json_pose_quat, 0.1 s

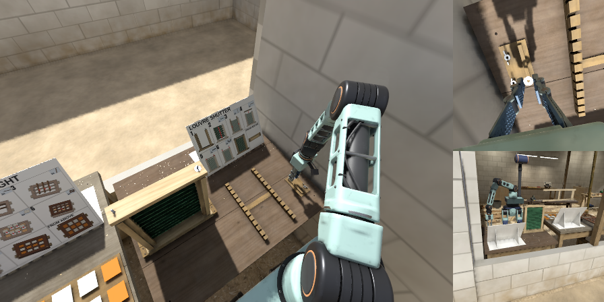R 355 -395 67, 0 0 -100, -1 100 0, 21. Base. Camera 112 182 948, 50 -34 -79, -54 -84 1
{"arm": {"position": [0.355, -0.395, 0.067], "rotation": [0.000, 0.004, -1.000, 0.001], "gripper": 0.021}, "base": [0.000, 0.000, 0.000]}

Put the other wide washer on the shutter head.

{"arm": {"position": [0.355, -0.387, 0.073], "rotation": [0.000, 0.003, -1.000, 0.002], "gripper": 0.019}}
